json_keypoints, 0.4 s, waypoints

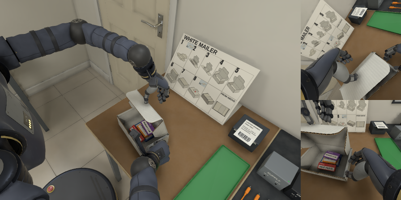R 451 -182 883, 0 58 -82, 99 -9 -7, 29, tips 15 25 124, 21 69 125, 4 69 125, -13 70 122, -28 72 109. L 538 -68 1005, -25 6 -97, -94 23 26, 49, tips 16 -14 124, 21 -77 125, 4 -78 125, -12 -78 122, -27 -80 109. Base. Camera 245 -478 1569, 37 55 -75, 84 -55 1
{"right": {"points": [450.4, -250.7, 981.4, 426.1, -179.3, 884.9, 475.1, -184.0, 881.6], "thumb": [14.9, 24.7, 124.3], "index": [20.8, 69.1, 125.1], "middle": [4.1, 69.1, 125.4], "ring": [-12.6, 70.0, 121.6], "little": [-27.6, 72.3, 109.1]}, "left": {"points": [567.9, -75.7, 1120.9, 505.6, -60.5, 1013.8, 570.2, -76.1, 996.1], "thumb": [15.5, -13.7, 124.2], "index": [21.0, -77.3, 125.4], "middle": [3.9, -77.7, 124.9], "ring": [-12.0, -78.3, 121.7], "little": [-27.0, -80.1, 109.0]}, "base": [0.0, 0.0, 0.000]}

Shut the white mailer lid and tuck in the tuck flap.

{"right": {"points": [450.2, -247.6, 974.3, 425.8, -176.6, 877.3, 475.9, -181.6, 874.1], "thumb": [12.6, 24.0, 124.6], "index": [20.7, 69.2, 125.1], "middle": [4.2, 68.9, 125.6], "ring": [-12.6, 69.9, 121.6], "little": [-27.7, 72.1, 109.1]}, "left": {"points": [523.5, -68.7, 1110.2, 463.4, -54.1, 1002.4, 524.1, -68.6, 985.9], "thumb": [15.1, -16.6, 124.2], "index": [21.0, -77.8, 125.4], "middle": [3.9, -78.8, 124.9], "ring": [-13.0, -80.3, 121.7], "little": [-28.0, -82.1, 109.0]}}
